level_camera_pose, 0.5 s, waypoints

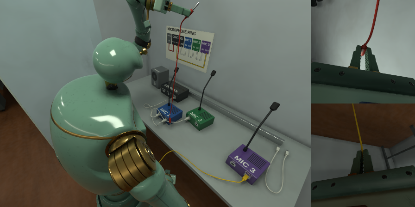R 65 995 487, 13 79 60, -98 0 21, 4. L 117 47 631, 95 30 -10, 11 0 99, 12. Base. Camera 1507, -1 60 80, 100 2 0
R516749372513579560402500521004 L529512408595530490511500599012 B500500500

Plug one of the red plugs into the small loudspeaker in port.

L512507454597521508492500600000
